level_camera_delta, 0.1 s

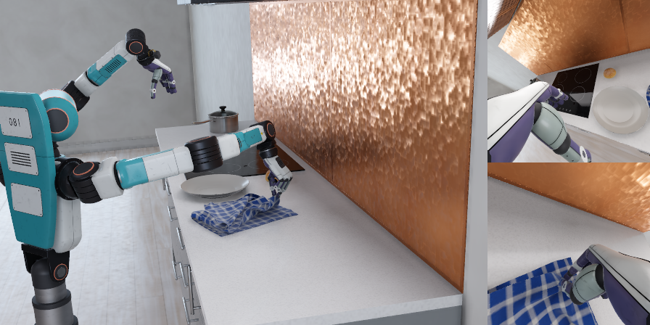R 79 635 1943, -30 95 13, 86 32 -40, 0, tips 15 43 120, 17 57 121, 7 33 70, -8 29 65, -17 31 57. L -310 301 2175, 0 100 0, -56 0 -83, 93, tips 15 10 122, 21 -103 119, 4 -105 123, -13 -106 119, -28 -102 98. Camera 1615, -1 26 97, 100 5 0

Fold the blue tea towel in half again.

R507512498501501501501t504525486i506469485m500500500r500500498l501500501 L500500500
